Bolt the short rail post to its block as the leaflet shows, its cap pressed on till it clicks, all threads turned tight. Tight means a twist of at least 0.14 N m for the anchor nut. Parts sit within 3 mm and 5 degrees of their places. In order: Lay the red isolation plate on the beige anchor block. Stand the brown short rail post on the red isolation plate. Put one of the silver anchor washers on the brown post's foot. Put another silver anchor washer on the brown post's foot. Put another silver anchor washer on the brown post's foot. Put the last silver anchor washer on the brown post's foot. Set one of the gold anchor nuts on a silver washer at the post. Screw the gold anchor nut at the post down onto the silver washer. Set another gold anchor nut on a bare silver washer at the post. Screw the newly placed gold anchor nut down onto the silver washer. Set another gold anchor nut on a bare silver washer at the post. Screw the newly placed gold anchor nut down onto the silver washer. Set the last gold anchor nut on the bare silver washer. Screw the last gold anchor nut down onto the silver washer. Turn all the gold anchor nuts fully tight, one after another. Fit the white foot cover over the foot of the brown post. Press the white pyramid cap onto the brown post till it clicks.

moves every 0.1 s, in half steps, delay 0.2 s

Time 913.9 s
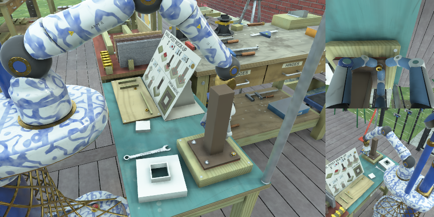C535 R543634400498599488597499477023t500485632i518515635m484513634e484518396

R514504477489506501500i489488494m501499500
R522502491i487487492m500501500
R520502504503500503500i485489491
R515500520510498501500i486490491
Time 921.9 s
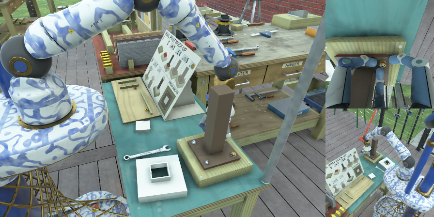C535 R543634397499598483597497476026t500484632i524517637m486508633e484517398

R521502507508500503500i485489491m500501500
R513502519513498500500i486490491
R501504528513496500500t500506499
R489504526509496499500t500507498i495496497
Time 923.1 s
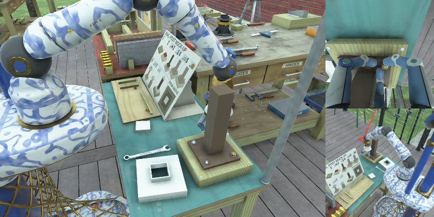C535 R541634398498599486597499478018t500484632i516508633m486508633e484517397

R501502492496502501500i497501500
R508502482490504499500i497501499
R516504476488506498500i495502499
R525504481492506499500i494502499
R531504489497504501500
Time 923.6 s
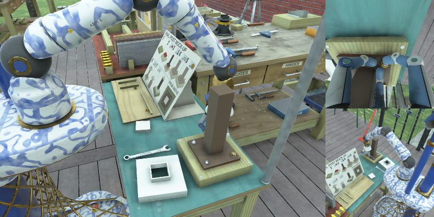C535 R542634397498598482597498476019t500484633i520502632m486508632e484518399

R527504503506502502500i492506500
R515502520511500499500i494505500
R503504530511498497500t500504498i499502500
R493504529509498499500t500506497i502500500
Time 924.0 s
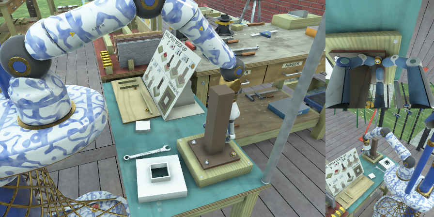C535 R546634396497599483597499474019t500479634i513508632m486508632e485521398

R479502512504498499500t500505498i503499501
R472498497502498501500
R473500485497496503500t500500501i500497500
R480502477491498503500t500499501i497494498
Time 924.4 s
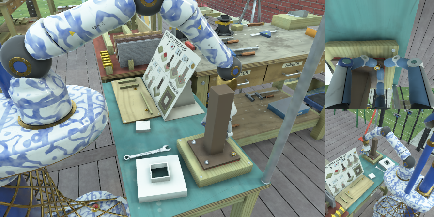C535 R544635400498599488597499476020t500485632i515512634m485512634e485519397

R493502470487504500500i493491496m502495499e500502506
R506502470488506498500t500499500i490489494m501498499e504510506
R518502478491506501500i488487493e509522505
R520502496497504503500i487486492m500501500e513526500
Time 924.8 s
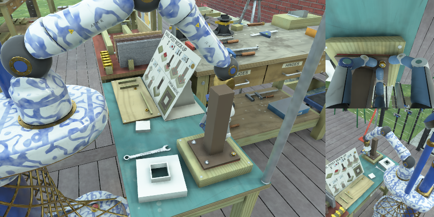C535 R543634397499599483597497476025t500484633i524517637m486508633e484518398

R520504511506500502500i485488491
R512502521513498500500i486490491
R501504530513498500500i488491491
R489504528509496499500t500507498i490491492
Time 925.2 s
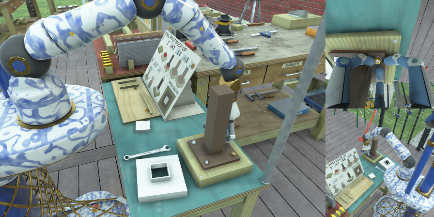C535 R546634396497599483597499474022t500478634i517509634m486508632e486521397

R479502514t500506498i502502502
R473498499500498500500t500503499i506506505
R475500485495498503500t500499500i507507505m500496500
R484500478491498501500m501495499
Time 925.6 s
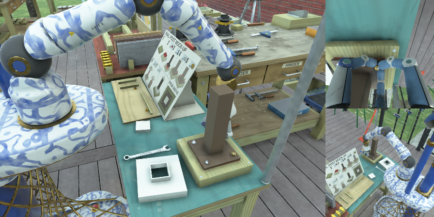C535 R544635400498599489597499476013t500485632i508503628m486513633e485519396

R501500473488504498500t500498501i502502501m502495498
R513502473488508498500m501498499
R523502480491506501500i497502501m500499500
R528504491497504503500i494505501m500501500
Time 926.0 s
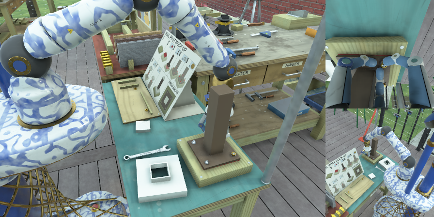C535 R542634397498598483597497476019t500484632i519505632m486508632e484517398

R525504506506500502500i493506502
R514504521513498500500
R502504532513498498500i499502501
R493504529509498499500t500505498
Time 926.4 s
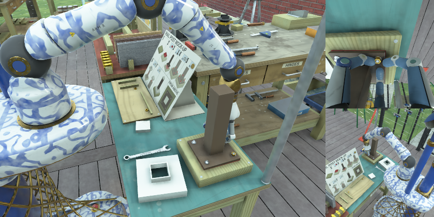C535 R546634395496598483597499474019t500480634i513509633m486508632e486522397

R479502514504498499500t500505498i501500500
R473500498500498500500i502499499
R473500485495498503500t500501500i501497499m500496500
R478500476492500504500t500499501i498495498m501495499
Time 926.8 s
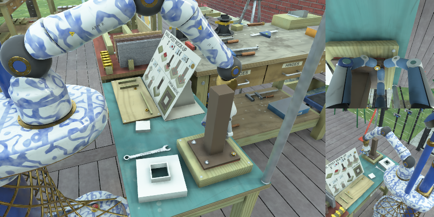C535 R544635400498599489597499476020t500485632i514513634m486513633e485519396

R491502470489504501500i494492497m501494499
R504502474492504497500i491489494
R508502494506500494500i489487493m500499500
R506500508517498493500i488486492
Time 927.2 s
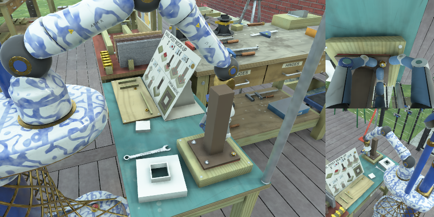C535 R542635397498599483597497476025t500484633i523518637m486508633e484518397

R502498507514498496500i488486492
R499498504i489486491
Ri489486491
Ri490486490
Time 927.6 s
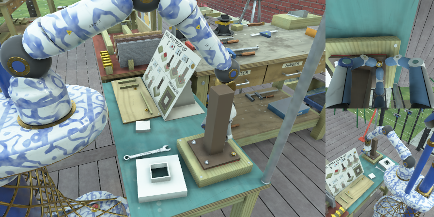C535 R545635398502600491597496476020t500483633i517512635m486508633e484517393

Rt500501499i490486490
hold
Ri490485489
hold
R498498499500500500500t500502498i490485488
Ri490484488
Ri490485488
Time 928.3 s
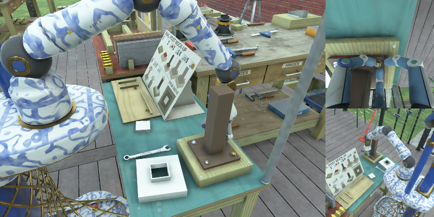C535 R545635398503600492597496476019t500482633i515511634m486508633e484517394

hold
Rt500503499i490485488
R492498497t500497499i496488489m494504500
R491498495t500490499i502491490m489507500
R491498495t500483501i510500497m486509502
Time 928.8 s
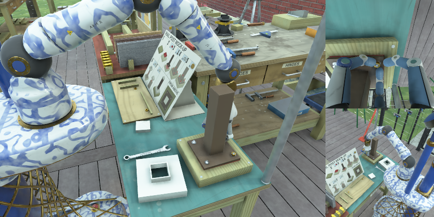C535 R545635398503600492597495475019t500482633i515509633m486508633e484517394

Rt500484507i519516515m485509509
Rt500489509i517517516m489506509
Rt500492508i512513511
Rt500492505i506507504m495502503
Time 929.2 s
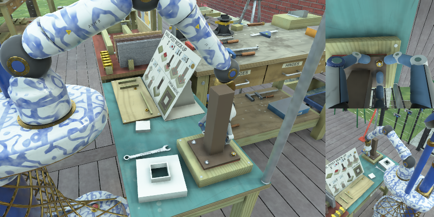C535 R544634398503600492597495476047t500468635i526510635m470517638e484516393

Rt500490504m496502502
Rt500492501
Rt500494500m496503502
Rt500495499
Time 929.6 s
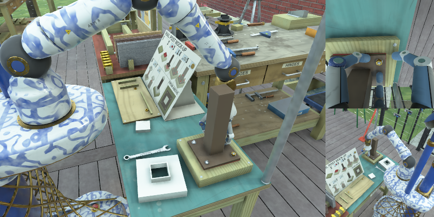C535 R544633398502600492597496476058t500467637i534520642m467519641e484516393

hold
R498506499t500498500m496502502
R500498500t500500501
R501486503t500500502m495502502
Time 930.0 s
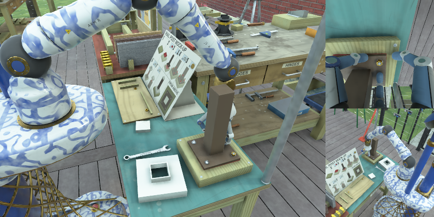C535 R544633398503600491597495476062t500462636i534520642m466520641e484516394

R503474505502498501500t500499504
R496464524501492503500t500498504m501499499
R486462554503482505500t500498503m503498499
R468464572505480504500
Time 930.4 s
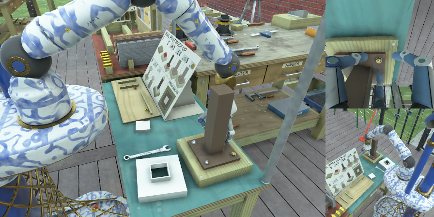C535 R544630399502600491597496477065t500461639i534520642m462522643e483514394

R437468568505484504500
R416472556508492503500
R405476546508498503500
R400478541508500503500
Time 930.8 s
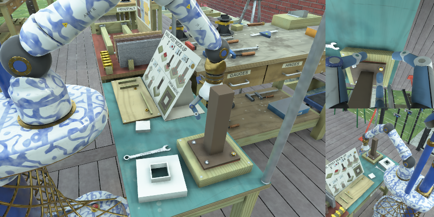C535 R535623413501600495599499489064t500460642i534520642m465520642e478507397

R398480540508502503500
R401482543508502503500
R404484548508502503500
R412490561506502502500
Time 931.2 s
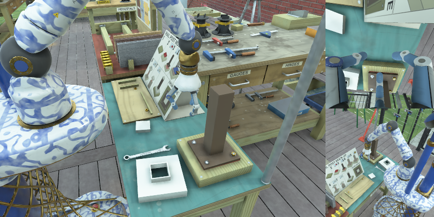C535 R514618422501600500599499489064t500460642i534520642m465520642e468495400

R425500574506502502500
R436508586505502504500
R443512591505502504500
R446514594505502504500
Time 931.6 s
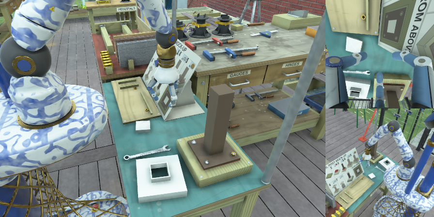C535 R497617436500600505599501488064t500460642i534520642m465520642e459488405

R448514592505504504500
R450514595507504504500
R450514595
R450516595506502502500
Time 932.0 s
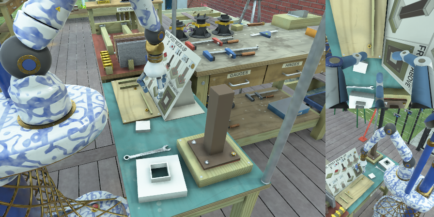C535 R485620457498600508599504485064t500460642i534520642m465520642e456490415

R450516595506502502500
R450514593508502503500e487526544
R450514593508502503500e487528546
R450514595508504503500e482530549
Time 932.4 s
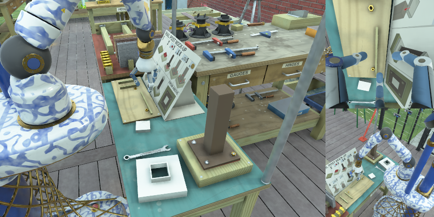C535 R474623477496599512599506484064t500460642i534520642m465520642e452495427

R449514597506504502500
R448514592506502502500
R451514591508502503500
R456516580
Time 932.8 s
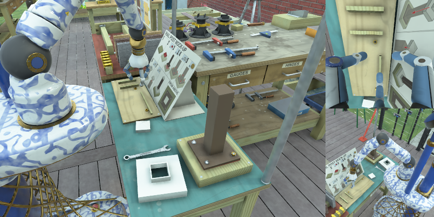C535 R462627500494599516598509482064t500460642i534520642m465520642e446503440

R466516565506502502500
R478518541
R490522518
R499520504
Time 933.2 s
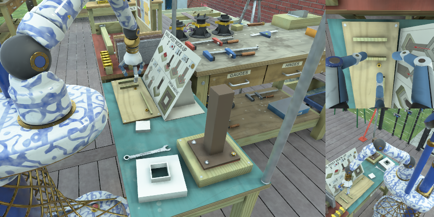C535 R455630513493598519598511481064t500460642i534520642m465520642e443509447

R501510498
R501502498
hold
hold
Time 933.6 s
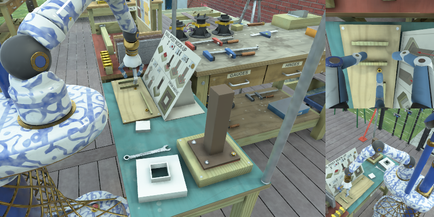C535 R455633514493598520598511481064t500460642i534520642m465520642e443512449

hold
R501502498
R501506498
R501510496
R501510496
R502510494500502500500
R501510496
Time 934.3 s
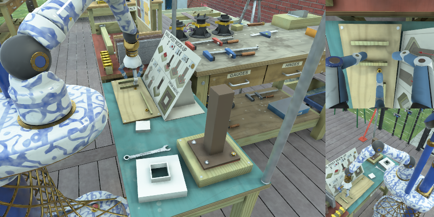C535 R455634514493598520598511481064t500460642i534520642m465520642e443513449

R501512498
R501512498
R501512498
R500510500
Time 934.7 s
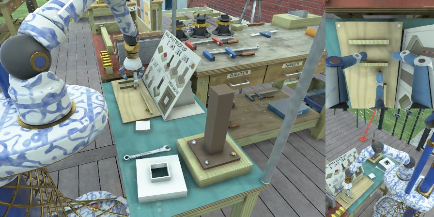C535 R455637513493598520597511480064t500460642i534520642m465520642e444514450

R500510500
R500512500
R500498500
Rm498502501
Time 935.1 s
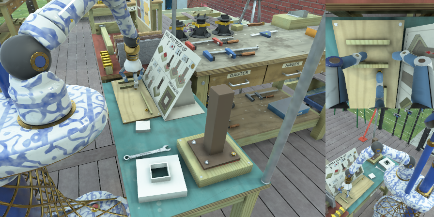C535 R455639513493598520597511480063t500460642i534520642m466519641e444516451

hold
hold
hold
hold
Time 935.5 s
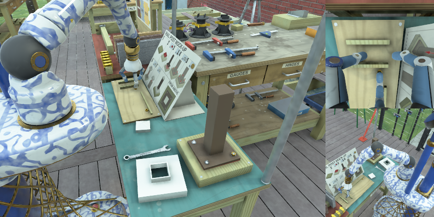C535 R455639513493598520597511480064t500460642i534520642m466520642e444516451

hold
R501500496
R503500492
R504500487
R506500481
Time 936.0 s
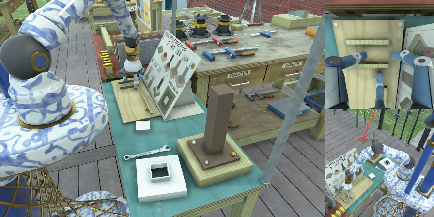C535 R455639513493598520597511480064t500460642i534520642m466520642e444515450

R508500477
R508500477m499500501
R506500477
R506500483
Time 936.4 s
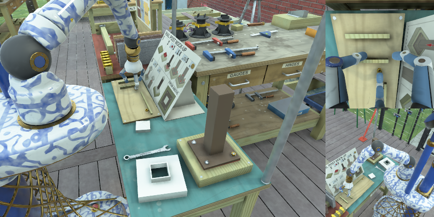C535 R456639510493598520597511480064t500460642i534520642m466520642e445514449

R503500491
R501492496
R501486498m500500499
R501488498
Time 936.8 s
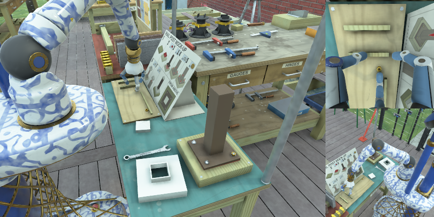C535 R458639506493598520597511480064t500460642i534520642m465520642e447512447

hold
hold
hold
R503502491492498497500t500505496i495497493m505497493
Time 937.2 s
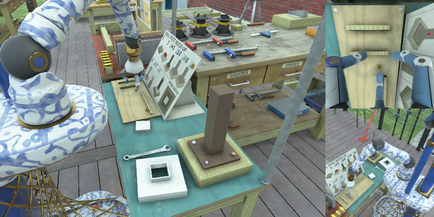C535 R458637506493598520597511480064t500460642i534520642m465520642e447511446

R507506479483494494500t500512491i490494491m510494491
R508510471478492491500t500511492i490494493m511494493
R510510470478494491500i491495497m510494497
R508506475481496494500t500503499i491495499m509495499
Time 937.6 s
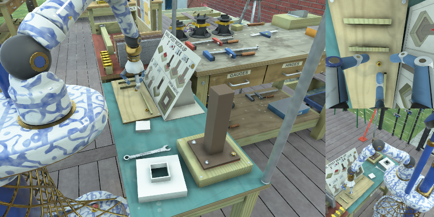C535 R459638503495599512598507482047t500468635i527516635m472516634e445511448

R506504483487496496500t500503499i495497499m505497499
Rt500505500i495497500m505497500
Rt500506500i497498500
Rt500505500
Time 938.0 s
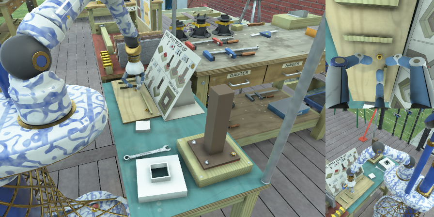C535 R460639498499600501599501485030t500474633i519511633m481511633e440513451

Rt500504500
Rt500500499i498499499m502499499
Rt500502498i495497497m504497497
Rt500501500i499500500m501500500
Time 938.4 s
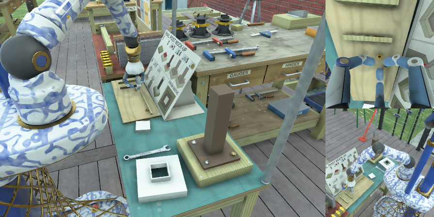C535 R460639498500600500599500485022t500480633i516509633m484509633e440513451

Rt500503500i498499499m502499499
R500502500498502499500t500501501i502501501m498501501
R499516504498506499500i502501501m498501501
R497528508500512500500
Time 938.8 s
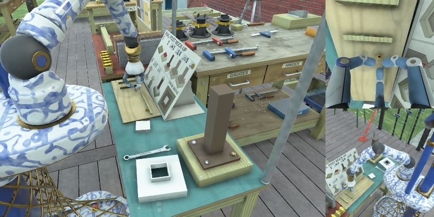C535 R460639498500600500599500485017t500482632i513508632m487508632e440513451

R497528508500512500500
R498520506500510500500
R497512501
hold
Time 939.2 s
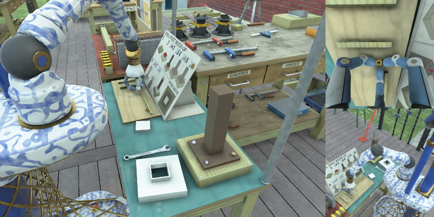C535 R460645499500600499597500477019t500482632i515509632m485509633e439518454

hold
Rt500505500i496498500m504498500
hold
Rt500505500m504498500
Rt500504500i496498500m504498500
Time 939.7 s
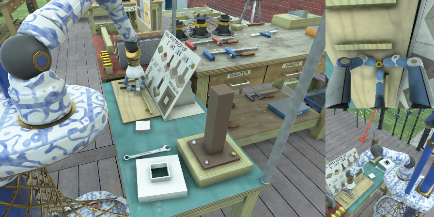C535 R460645499500600500597500476018t500483632i514508632m485508632e439518454

Rt500499500i500499500m500499500
Rt500501499i498498498m503498498
Rt500502498i496498497m504498497
hold
Ri496498498m504498498
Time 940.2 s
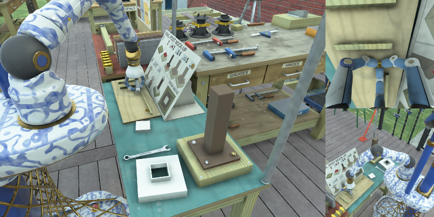C535 R459645499500600500597500476010t500487632i511506632m489506632e439518454

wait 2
R500488500
R502476494
R514468469501498498500
R531468439
